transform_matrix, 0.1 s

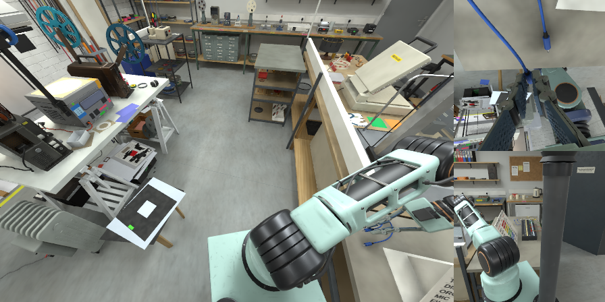R 56 -473 941, 2 59 -81, -100 3 -1, 10. Base. Camera -3 122 1588, 64 -10 -76, -16 -99 0
matrix: -0.021 -1.000 0.023 0.056 -0.805 0.030 0.593 -0.473 -0.593 -0.006 -0.805 0.941; gripper: 0.010
base: 0.000 0.000 0.000

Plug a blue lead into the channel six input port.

matrix: -0.024 -1.000 0.019 0.049 -0.850 0.030 0.526 -0.458 -0.526 -0.003 -0.850 0.990; gripper: 0.000
